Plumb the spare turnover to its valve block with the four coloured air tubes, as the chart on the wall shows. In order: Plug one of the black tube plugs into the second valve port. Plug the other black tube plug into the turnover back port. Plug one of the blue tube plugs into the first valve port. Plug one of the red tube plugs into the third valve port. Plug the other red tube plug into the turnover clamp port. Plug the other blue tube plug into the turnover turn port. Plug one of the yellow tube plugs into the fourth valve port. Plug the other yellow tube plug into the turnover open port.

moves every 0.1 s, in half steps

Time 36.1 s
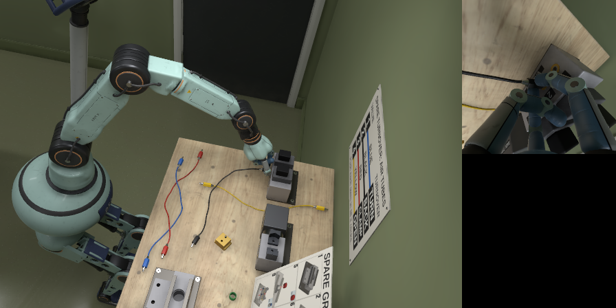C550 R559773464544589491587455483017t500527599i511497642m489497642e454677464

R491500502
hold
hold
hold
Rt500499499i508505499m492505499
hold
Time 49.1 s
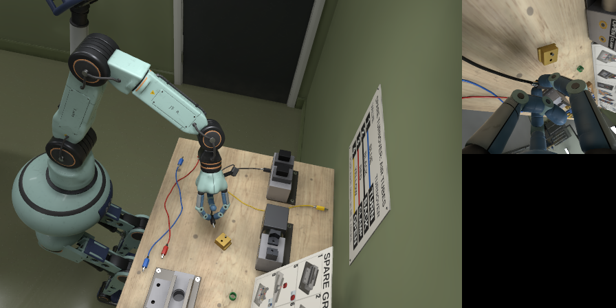C550 R513764410508588453516452414017t500528601i511502644m489502644e433667458

R535494518502434499500
R537498517501434502500
R538498515501434502500
R540498514503434500500
R540498514501434502500
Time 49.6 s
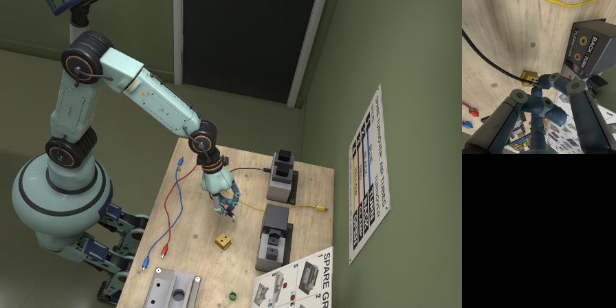C550 R525763416535589470567454442017t500528601i511502644m489502644e430666458

R546500512500432500500
R549502509500434500500
R547504504500450500500
R539504497500470500500
R522504498500486500500
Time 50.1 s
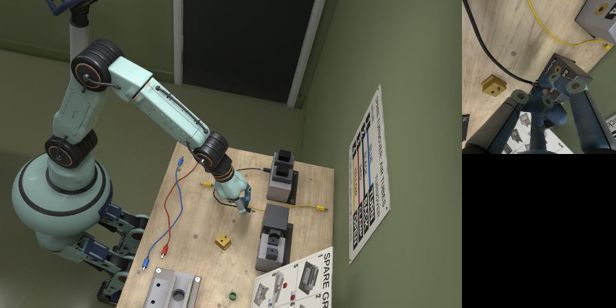C550 R537764418544589490587455480017t500528601i511502644m489502644e437669454

R507502499
hold
hold
R501510502
R505520503500498500500
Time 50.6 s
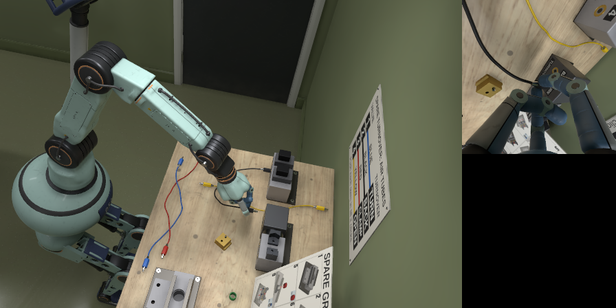C550 R538765418544589491587455482017t500528601i511502644m489502644e438669454

R509528505500496500500
R511530507
R513528507500498500500
R513524507500496500500
R511516504
